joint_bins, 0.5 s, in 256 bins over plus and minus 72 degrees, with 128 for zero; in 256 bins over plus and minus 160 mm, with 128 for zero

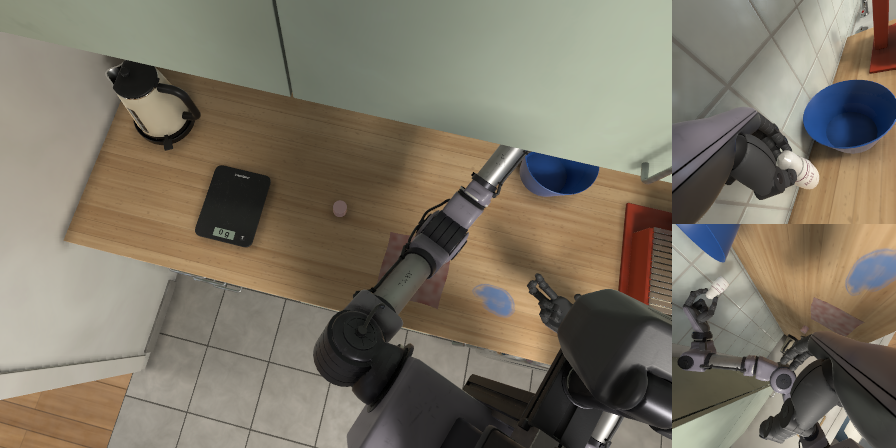R joints -4 23 123 115 -70 115, 396 -87 1159, 6 70 71, 6 70 -71, 80, tips 15 -1 124, 25 94 125, 5 94 125, -11 40 66, -27 38 59. L joints 56 -7 62 6 -83 -14, 728 174 1110, 0 0 -100, -94 34 0, 19, tips 15 -31 123, 22 -66 125, 5 -63 125, -12 -43 56, -28 -40 51. Torso joints 535. Base. Camera 51 256 2094, 20 14 -97, 57 -82 0

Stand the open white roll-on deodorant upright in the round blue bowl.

128 127 128 127 128 128 213 128 128 128 128 128 128 128 128 128 128 128 128 128 128 128 128 128 128 128 128 128 11 128 128 128 128 128 128 128 128 128 128 128 128 128 128 128 128 149 89 112
